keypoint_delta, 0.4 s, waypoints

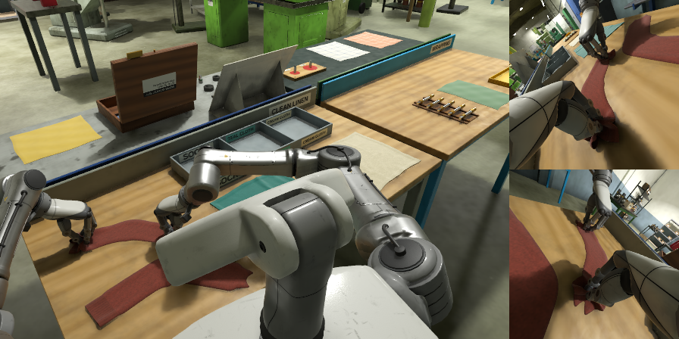R -242 737 731, -2 100 1, -92 -2 39, 0, tips 17 43 135, 26 54 136, 7 54 136, -11 51 132. L -490 738 717, 1 100 1, -84 1 -54, 0, tips 17 -40 135, 26 -54 136, 7 -54 135, -11 -52 132. Base. Camera 755, -1 58 82, 100 1 0

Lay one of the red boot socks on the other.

R500494501501501499501501499t505538480i494481491m499487493r500500500 L501494500502500499501500499t505462481i493521489m499511495r500500500 B500500500
